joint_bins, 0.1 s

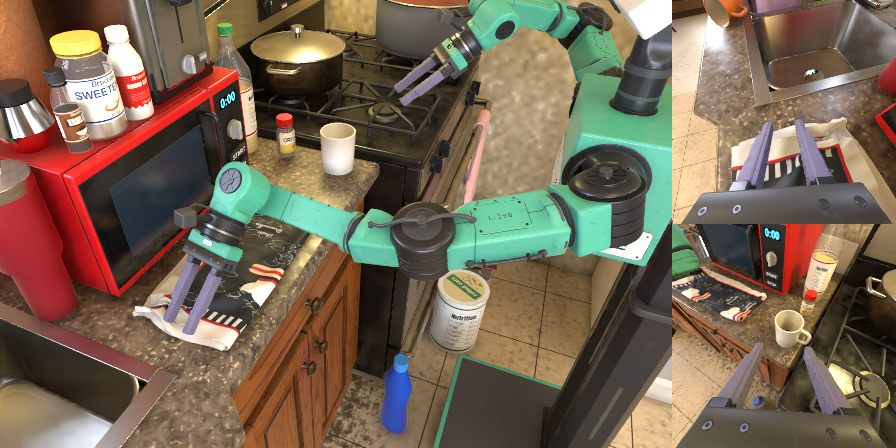R joints 142 77 -118 124 -86 55 23, 460 -133 188, 69 36 -63, 46 -89 0, 59. L joints 74 30 -69 44 24 -89 -88, 619 476 32, 13 72 -68, 98 -19 0, 33. Torso joints 710. Camera 202 842 622, 31 -72 -62, -92 -39 0

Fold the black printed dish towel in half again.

129 143 131 130 129 136 119 188 128 127 127 125 128 130 128 104 128
